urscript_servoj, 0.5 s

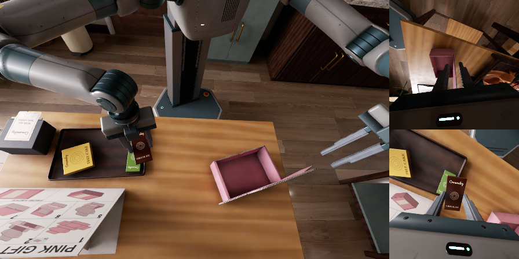R joints 68 80 -70 130 -98 88 -126, 446 -422 916, 10 0 -100, 8 100 0, 54. L joints 80 23 -57 74 88 -94 -37, 730 76 1033, 4 -42 -91, 100 8 0, 30. Torso joints 682. Base. Camera 684 -393 1482, -36 26 -90, 40 91 11
servoj([1.1941, 1.3881, -1.2172, 2.2708, -1.7143, 1.5391, -2.1911]) # right
rq_move(147) # right
servoj([1.3893, 0.4040, -0.9997, 1.2946, 1.5298, -1.6443, -0.6527]) # left
rq_move(195) # left
set_torso([0.682])
set_base([0.000, 0.000, 0.0000])

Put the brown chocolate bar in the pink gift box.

servoj([1.2719, 1.1145, -1.2241, 2.1515, -1.7385, 1.6545, -2.0544]) # right
rq_move(154) # right
servoj([1.3894, 0.4044, -0.9993, 1.2970, 1.5302, -1.6444, -0.6511]) # left
set_base([0.000, 0.000, 0.0001])
